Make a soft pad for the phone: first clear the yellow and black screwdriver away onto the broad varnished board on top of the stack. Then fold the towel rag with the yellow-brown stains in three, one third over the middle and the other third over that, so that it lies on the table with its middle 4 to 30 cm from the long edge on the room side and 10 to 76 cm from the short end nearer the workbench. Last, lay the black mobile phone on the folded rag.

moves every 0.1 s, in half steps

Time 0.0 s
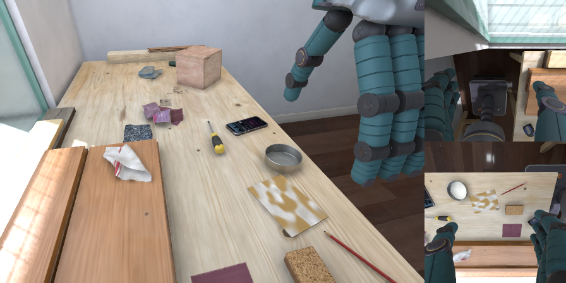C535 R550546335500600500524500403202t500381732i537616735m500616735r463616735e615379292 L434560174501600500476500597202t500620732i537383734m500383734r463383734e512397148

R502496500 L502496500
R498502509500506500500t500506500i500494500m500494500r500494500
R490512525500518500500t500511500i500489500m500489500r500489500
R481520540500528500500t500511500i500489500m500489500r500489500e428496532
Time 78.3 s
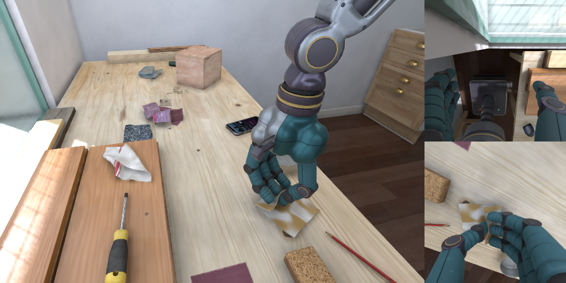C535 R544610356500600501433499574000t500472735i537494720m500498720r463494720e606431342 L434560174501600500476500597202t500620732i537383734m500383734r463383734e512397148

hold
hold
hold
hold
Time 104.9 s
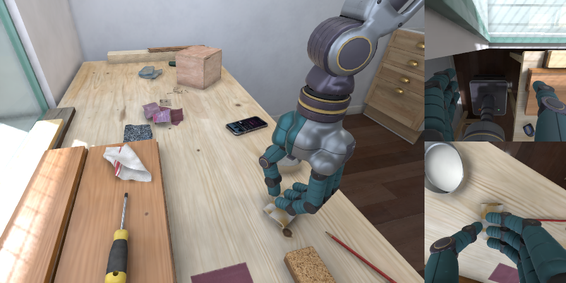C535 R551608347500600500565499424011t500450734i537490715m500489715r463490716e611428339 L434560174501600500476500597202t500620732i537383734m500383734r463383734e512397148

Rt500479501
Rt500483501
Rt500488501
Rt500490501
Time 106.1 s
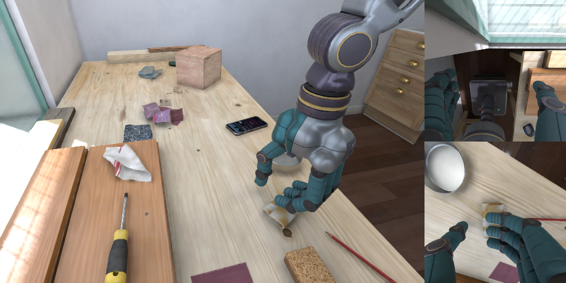C535 R551606348500600500565500424054t500407737i537489715m500489715r463489715e611425338 L434560174501600500476500597202t500620732i537383734m500383734r463383734e512397148

R498442544500502502500t500493500e501462479
R501450572500504502500t500493499
R504466594503508503500t500492499
R505482604503510505500t500492499
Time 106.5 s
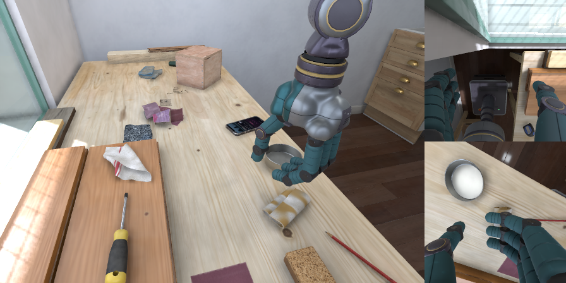C535 R550596360499600501563501422063t500398736i537489715m500489715r463489715e612419334 L434560173501600500476500597202t500620732i537383734m500383734r463383734e512397148

R508488609505510505500t500493499
R510490609507508504500t500493499
R510492607507508504500t500492498
R512496606507510504500t500492498e506538517
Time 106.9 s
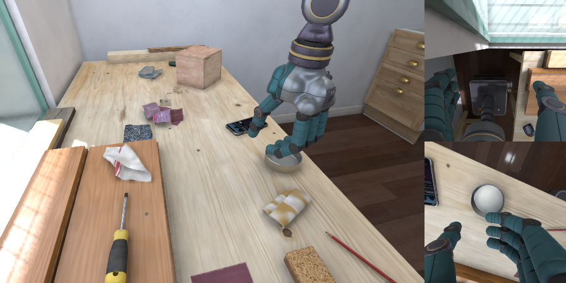C535 R551595382497600503558504419072t500389735i537489715m500489715r463489715e618427336 L434560174501600500476500597202t500620732i537383734m500383734r463383734e512397148

R510502607509510504500t500492498e501544520
R510510607509508502500t500492498e497550523
R513518604509506502500t500492497e496560526
R516520605509506502500t500492496e494562526
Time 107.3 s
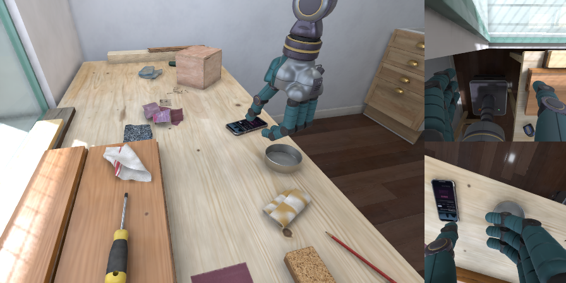C535 R553597404495600505553507416082t500378732i537489715m500489715r463489715e619438340 L434560174501600500476500597202t500620732i537383734m500383734r463383734e512397148

R515522603509506502500t500494497e490564525
R514522599509506502500
R512522592509506502500
R513518577511506501500
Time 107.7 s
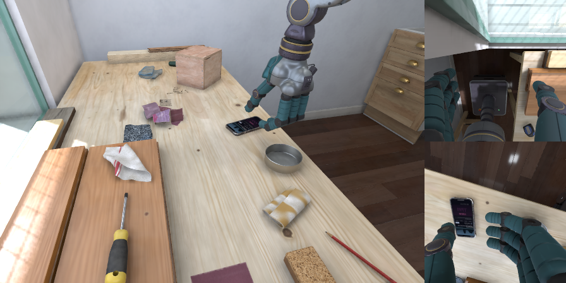C535 R555602422494600507550509414088t500373729i537489715m500489715r463489715e618452345 L434560174501600500476500597202t500620732i537383734m500383734r463383734e512397148

R509512555
R506506532
R501498514506502499500
hold
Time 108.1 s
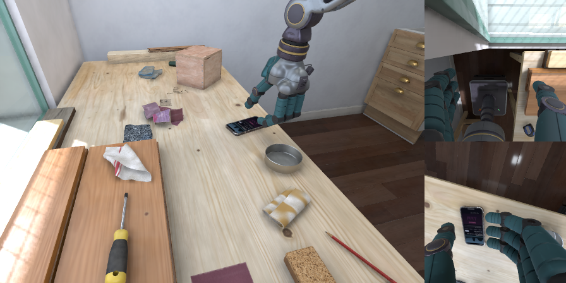C535 R556604433493599510548512413088t500372729i537489715m500489715r463489715e616457347 L434560173501600500476500597202t500620732i537383734m500383734r463383734e512397147

hold
hold
R493514506
R484534510502502501500
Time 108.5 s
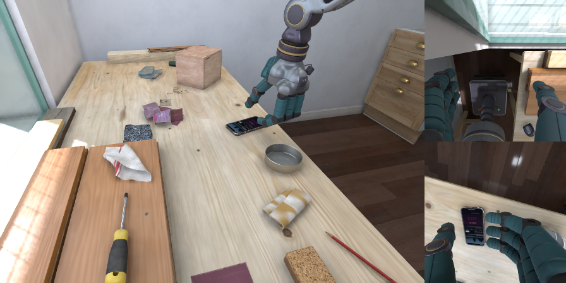C535 R556605433494599511548513413088t500372729i537489715m500489715r463489715e616457347 L434560173501600500476500597202t500620732i537383734m500383734r463383734e512397148

R480550511
R485548508
R495534503
R500520498
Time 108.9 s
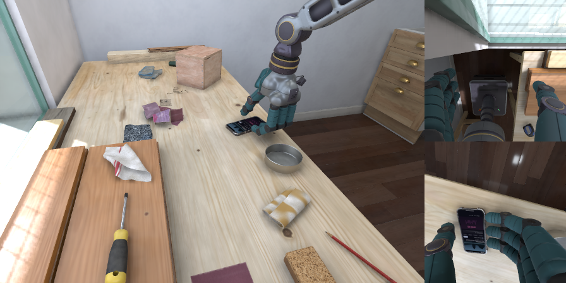C535 R552615435493599511547513413088t500372729i537489715m500489715r463489715e612466350 L434560174501600500476501597202t500620732i537383734m500383734r463383734e512397148

R503510497
R501510496
R501510498
R502508500
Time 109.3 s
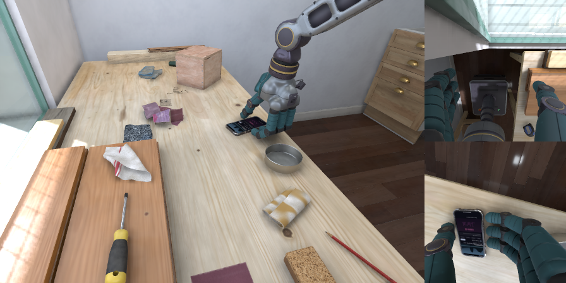C535 R552618435494599512547513413088t500372729i537489715m500489715r463489715e612468350 L434560173501600500476500597202t500620732i537383734m500383734r463383734e512397147

hold
R502500500t500497499i500500501
Rt500496498m500500501
Rt500497499i500501502r500501501
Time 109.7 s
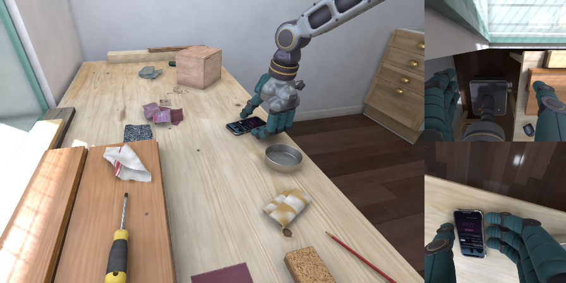C535 R552618435493599512547514413091t500370728i537488715m500489715r463489715e612468350 L434560173501600500476500597202t500620732i537383734m500383734r463383734e512397148

Rt500502501m500500502
Rt500497497i500502502m500501502
Rt500494496r500501501
Rt500499498i500503502m500502501
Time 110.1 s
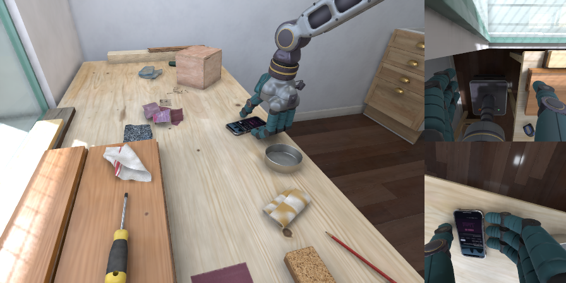C535 R552618435493599512547514413094t500366726i537488715m500488715r463489715e612468350 L434560173501600500476500597202t500620732i537383734m500383734r463383734e512397148

Rt500505501m500503501
Rt500507503m500504501
Rt500510504i500503502
Rt500511504
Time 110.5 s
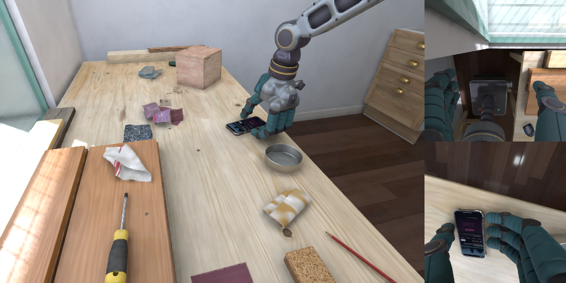C535 R552618435494599512547514413087t500375729i537489715m500490715r463489715e612468350 L434560173501600500476500597202t500620732i537383734m500383734r463383734e512397148

hold
hold
Rt500510501i500499499m500497499r500500499
Rt500508501i500498499m500495499r500499499
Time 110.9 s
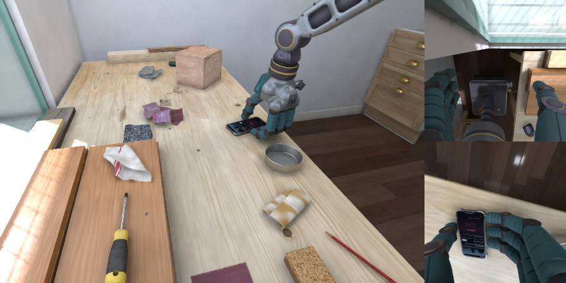C535 R552618435493599513547515413078t500383730i537489715m500489715r463489715e612468350 L434560174501600500476500597202t500620732i537383734m500383734r463383734e512397148

Rt500508500m500494499
Rt500513502i500498499m500499500
Rt500515502m500501500
Rt500524505m500503500
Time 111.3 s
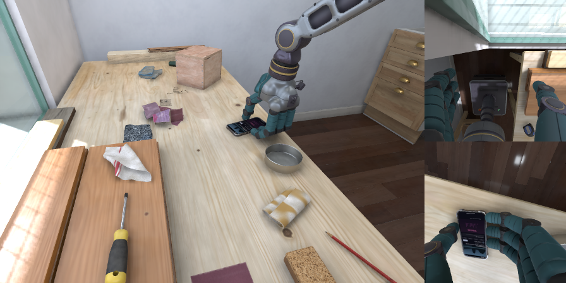C535 R552618435493599513547515413073t500387729i537489715m500489715r463489715e612468350 L434560174501600500476500597202t500620732i537383734m500383734r463383734e512397148

Rt500531506i500499500m500503500r500500501
Rt500531506
Rt500531505i500495498m500499499
Rt500531505i500491497m500495498r500496498
Rm500491497r500493496
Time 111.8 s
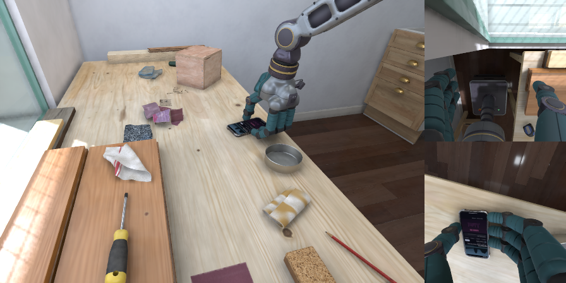C535 R552618436493599513547514413072t500393731i537493717m500493717r463492717e612468350 L434560173501600500476500597202t500620732i537383734m500383734r463383734e512397148

hold
Ri500495497m500495498r500496498
Ri500492495m500492495r500493496
Ri500489492m500490493r500491494
Rm500488492r500489492
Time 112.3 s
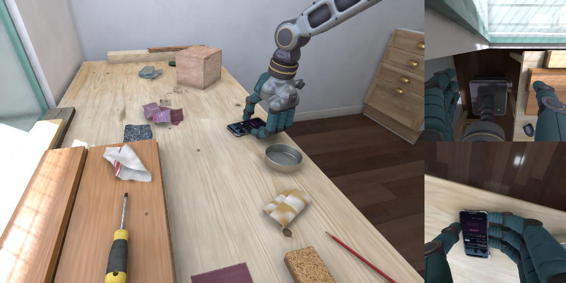C535 R552618436494599513547514413071t500393730i537493717m500492717r463492717e612468350 L434560173501600500476500597202t500620732i537383734m500383734r463383734e512397148

Ri500489492r500489492
R503504495i500489493m500489492
R503502495
R503498495
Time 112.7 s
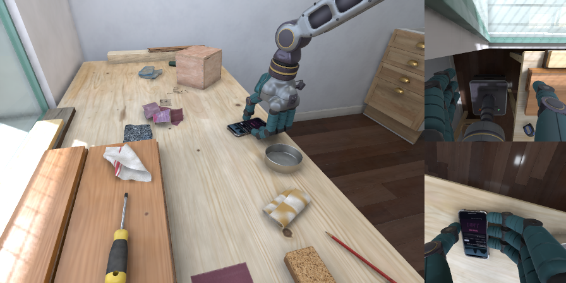C535 R552618435493599513547515413072t500391730i537492715m500491715r463491715e612468350 L434560173501600500476500597202t500620732i537383734m500383734r463383734e512397148

R501494498
R501490498
R501488498
R501486498
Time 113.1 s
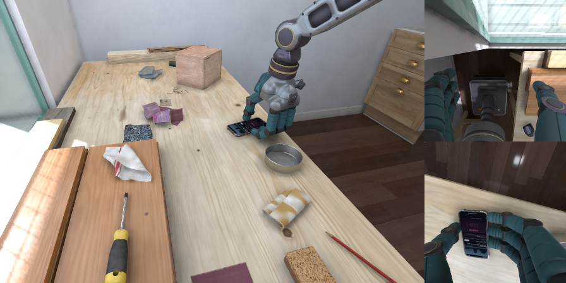C535 R552617435494599512547514413072t500392730i537492716m500491716r463491715e612467350 L434560174501600500476500597202t500620732i537383734m500383734r463383734e512397148

R502482500
R502474500
R502468500
R503464497
